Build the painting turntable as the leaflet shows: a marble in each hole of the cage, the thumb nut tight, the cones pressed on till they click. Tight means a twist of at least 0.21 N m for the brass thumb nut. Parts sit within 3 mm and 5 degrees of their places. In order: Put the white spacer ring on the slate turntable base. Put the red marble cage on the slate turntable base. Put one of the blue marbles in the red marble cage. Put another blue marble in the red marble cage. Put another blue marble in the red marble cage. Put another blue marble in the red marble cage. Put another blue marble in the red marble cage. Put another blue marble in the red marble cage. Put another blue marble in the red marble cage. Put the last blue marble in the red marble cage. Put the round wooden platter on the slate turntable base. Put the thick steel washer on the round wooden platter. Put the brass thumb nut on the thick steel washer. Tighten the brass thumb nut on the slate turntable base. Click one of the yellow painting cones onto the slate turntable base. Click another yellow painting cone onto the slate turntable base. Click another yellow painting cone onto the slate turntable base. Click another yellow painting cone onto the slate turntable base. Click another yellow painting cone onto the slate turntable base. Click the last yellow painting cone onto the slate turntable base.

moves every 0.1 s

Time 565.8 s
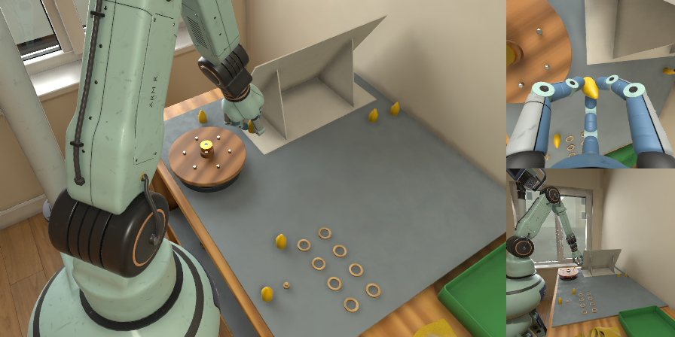C549 R494673435521593529597477501018t500482646i514508646m486508646e467539375

R452514517
R454518518
R463521515500500501500
R475522511
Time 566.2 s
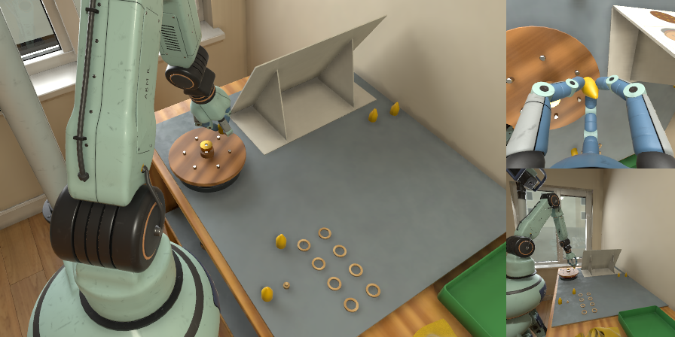C549 R473682443521593529598478501018t500482646i514508646m486508646e459544385

R486517507
R495507503500500501500
hold
hold
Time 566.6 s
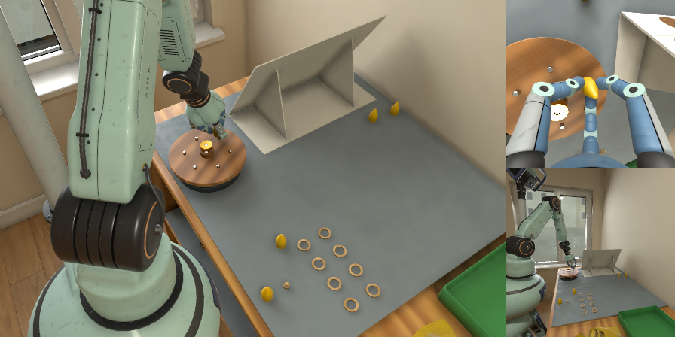C549 R471685444520594529598479501018t500482646i514508646m486508646e457547390

hold
R501502499500500502500
R502504498500500503500
R502503498
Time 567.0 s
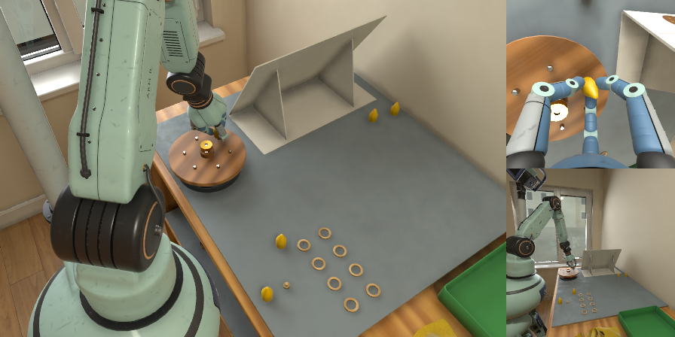C549 R472686444518594529598481501018t500482646i514508646m486508646e459548390

hold
hold
hold
R500501500
R500502500
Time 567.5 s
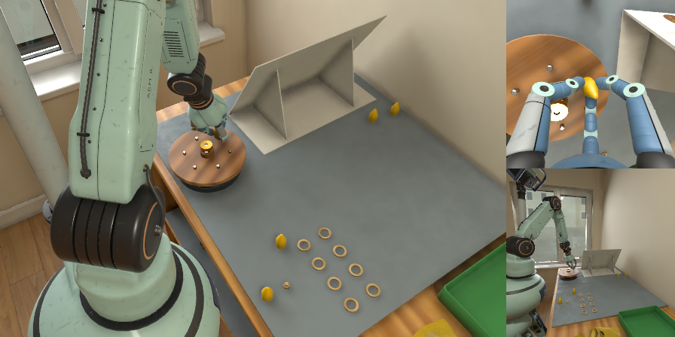C549 R472686443517594529598482501018t500482646i514508646m486508646e459548390

R500503500t500525486i472483480m529482478
R500503500
R500504500499500500500
R500504501
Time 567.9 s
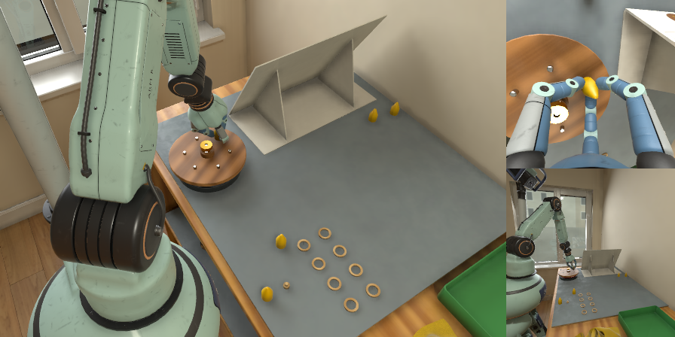C549 R472688443517594528598482501018t500482646i514508646m486508646e459549391

hold
R500500500
hold
hold
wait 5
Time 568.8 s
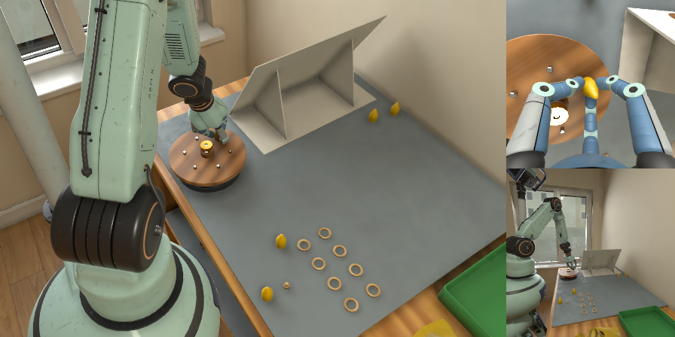C549 R472688443517594528598482501018t500482646i514508646m486508646e459549391

R501501501498500500500
R500502501497500501500
R499504501497500501500
R500505500
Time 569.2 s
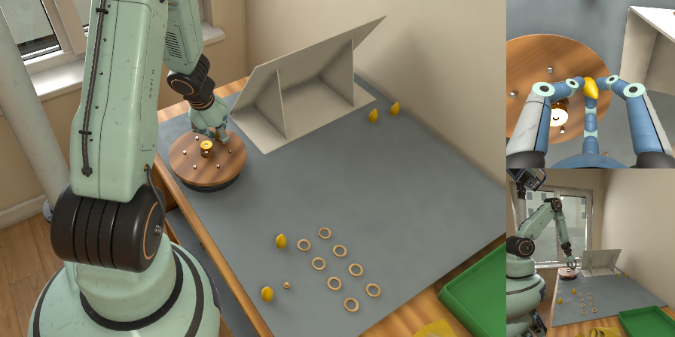C549 R472689444517595525598482501018t500482646i514509646m486508646e459550392

R500506500
R500507501
R500507501
Rt500523486i471482478
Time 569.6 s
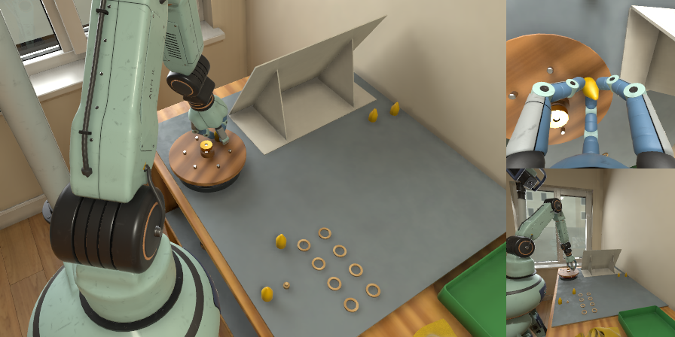C549 R472689444517595525598482501018t500483645i514509646m486509646e459550393

hold
hold
R500502501
R500497500
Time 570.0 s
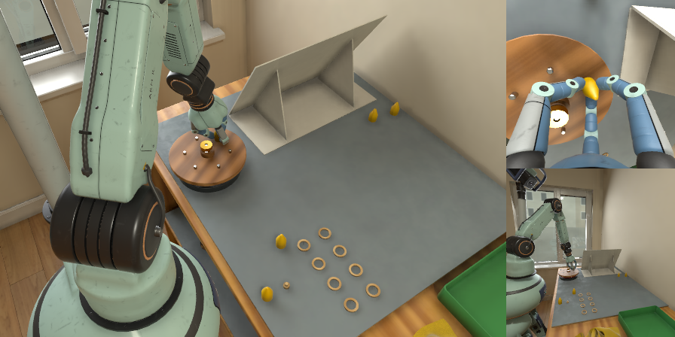C549 R471689444517595525598482501018t500483645i514509646m486509646e459550392

hold
hold
R500499500t500524487i471483479m530483477
hold
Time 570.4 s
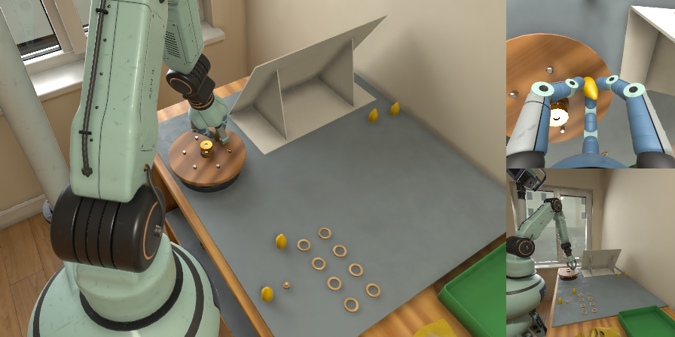C549 R472689444517595525598482501018t500482645i514508645m486508646e459550392

hold
R500501500500499500500t500519490i478487485m524487484
R500502500500498500500t500507497i492495496m509495496
R500502500t500499500i501500500m499501500
